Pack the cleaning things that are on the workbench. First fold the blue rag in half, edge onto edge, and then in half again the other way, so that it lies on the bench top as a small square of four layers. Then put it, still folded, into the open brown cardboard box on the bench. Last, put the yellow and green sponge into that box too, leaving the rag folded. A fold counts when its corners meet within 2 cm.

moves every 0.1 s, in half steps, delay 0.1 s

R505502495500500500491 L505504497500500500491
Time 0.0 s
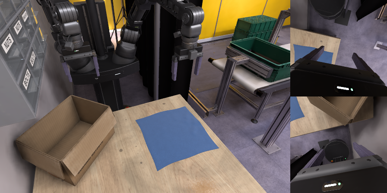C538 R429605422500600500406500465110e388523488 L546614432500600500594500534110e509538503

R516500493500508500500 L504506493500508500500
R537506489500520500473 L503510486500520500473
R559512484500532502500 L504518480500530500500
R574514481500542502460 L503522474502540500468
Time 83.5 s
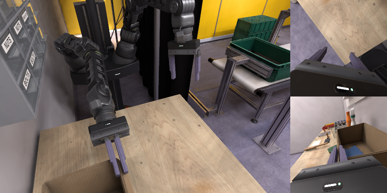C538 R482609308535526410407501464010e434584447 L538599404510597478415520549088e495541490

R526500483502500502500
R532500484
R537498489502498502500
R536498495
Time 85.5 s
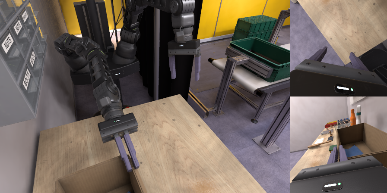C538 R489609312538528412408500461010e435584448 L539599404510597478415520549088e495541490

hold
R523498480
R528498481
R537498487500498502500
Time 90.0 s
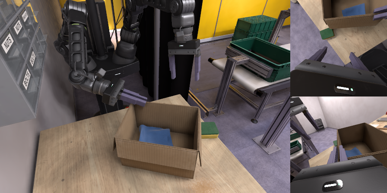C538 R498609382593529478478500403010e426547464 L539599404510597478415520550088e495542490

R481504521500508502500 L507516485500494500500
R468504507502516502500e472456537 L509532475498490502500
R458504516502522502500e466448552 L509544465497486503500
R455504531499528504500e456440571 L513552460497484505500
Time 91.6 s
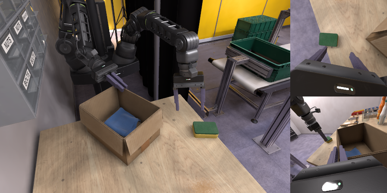C538 R476610404571533438434500425010e416528501 L543626386511596475403516520088e499561475

L531512480490494508500
L543518472483492511500
L550522466479490512500
L551528464479490514500
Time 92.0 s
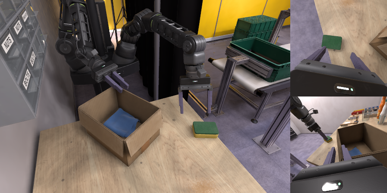C538 R476610404571534438434500425026e415528501 L550628383507594466402512514100e504563475

L549530463481490512500
L538534465486492509500
L524540466489496506500
L515540468
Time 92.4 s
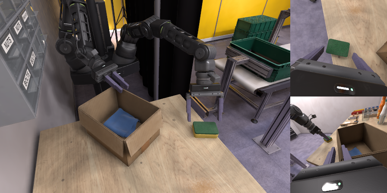C538 R476610404571534438434500425026e415528501 L558635377502589454400505506110e512571475

L510538471496500499500
L507530477
L506520481498500500497
L507514485
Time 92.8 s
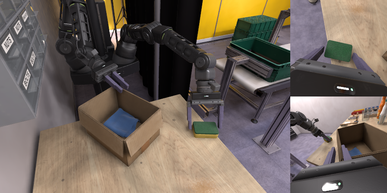C538 R476610404571534438434500425026e415528501 L558642374502588452400506506110e514577474

hold
L508506490
L506506489500500500497
hold
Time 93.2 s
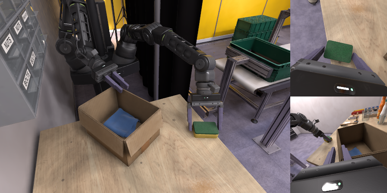C538 R476610404571534438434500425026e415528501 L558643373502587451400506506104e514578474

L508504490500500500497
L508504490
L508504490500500500497
hold
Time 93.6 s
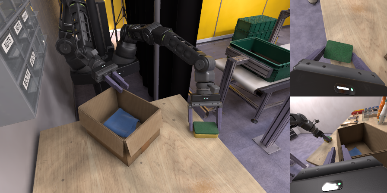C538 R476610404571534438434500425026e415528501 L558644373502587451400506506098e514578474

L508502491502500500497
hold
L506504489500500500497
hold
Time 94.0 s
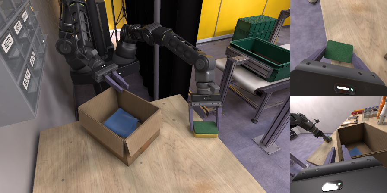C538 R476610404571534438434500425026e415528501 L558644373502588452400506506092e514578474

L506504489500500500497
L508500491
L509484494500500500497
L509464498
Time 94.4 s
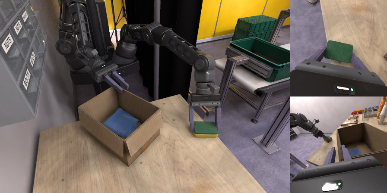C538 R476610404571534438434500425026e415528501 L558643373502587451400506506088e514578474

L502444502502500498497
L491430502503502495500
L477420501504506491497
L464418505507510487500
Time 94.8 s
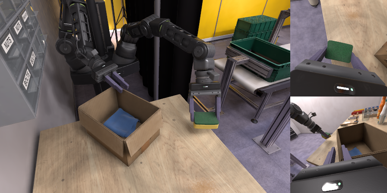C538 R476610404571534438434500425026e415528501 L556629375505588452401509507085e511570476

L452414504508512483497
L448414503508512481500
L444418503510512484497
L442424504509512486500
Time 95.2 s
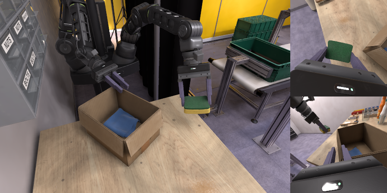C538 R476610404571534438434500425026e415528501 L544609377511589456404521517082e501556479

L433442506508514490497
L423460506509516494500
L414480508509516498497
L408488509508518500500
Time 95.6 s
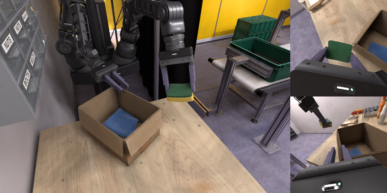C538 R476610404571534438434500425026e415528501 L527597379513591460408526529080e492549481

L408492511510518502497
L408494511510518502500
L408494511510518502497
L412492510510516502500
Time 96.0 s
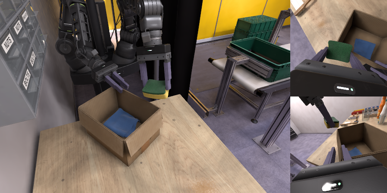C538 R476610404571534438434500425026e415528501 L505595382507593464413523543078e484544485

L427494509508514502497
L446498505506510501500
L473500500504506501497e466488515
hold
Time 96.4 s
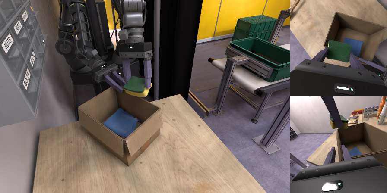C538 R476610404571534438434500425026e415528501 L491593384504595468417521552077e479542486

L503504497502500502497
hold
L500504492500500502497
L486510479496504507500
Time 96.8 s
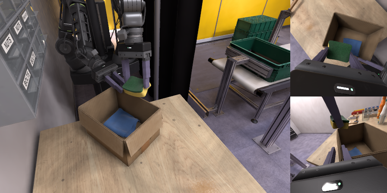C538 R476610404571534438434500425026e416528501 L490593385502595469417519553074e478543486

L469518465495508513497
L452526449493512521500
L440532438491514525497
L443540439491512525500
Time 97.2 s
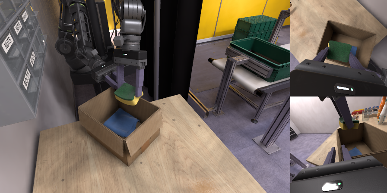C538 R476610404571534438434500425026e416528501 L481597376489593465419512558073e480547481

L452548445492510521497
L469562455493508513500
L481574463496504507497
L490580469
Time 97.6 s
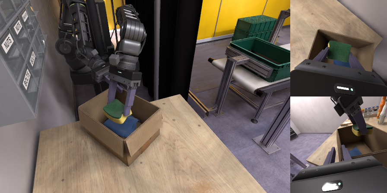C538 R476610404571534438434500425026e416528501 L472609366475589461422506563071e482556474

L495580474498500502497
L496578479
L499574484500500500497
L501568486
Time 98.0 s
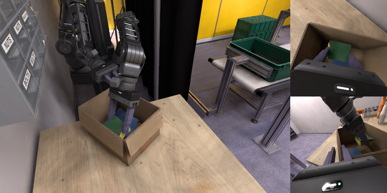C538 R476610404571534438434500425026e415528501 L470624362474588461422505563070e482563471

L500562490500500500497
L502552492
L504542493500500500497
L504532493
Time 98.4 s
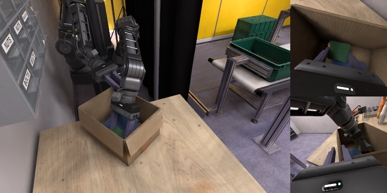C538 R476610404571534438434500425026e415528501 L470638361474588461422505563068e482567468

L501522494500500498540
hold
hold
L503504495
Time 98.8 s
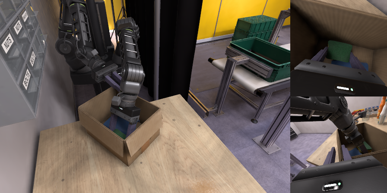C538 R476610404571534438434500425026e416528501 L470642360475589461423506563084e481569468

L503500495
hold
hold
hold
